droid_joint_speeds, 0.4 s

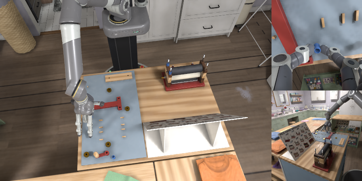R joints 38 48 22 89 -37 55 -6, 624 -231 41, 0 0 -100, 97 -26 0, 9, tips 0 -16 175, 30 114 166, 0 16 177, -30 113 167. Torso joints 805. Base. Camera 1158 -5 1055, -54 4 -84, 13 99 -4

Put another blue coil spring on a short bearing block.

[-0.09, -0.31, 0.11, 0.27, 0.01, 0.06, 0.04, 1.00, 0.000, -0.004, 0.004, 0.000, -0.026, 0.016, 0.000, 0.009, 0.005, 0.000, -0.024, 0.013, 0.001, 0.000, 0.000, 0.000]
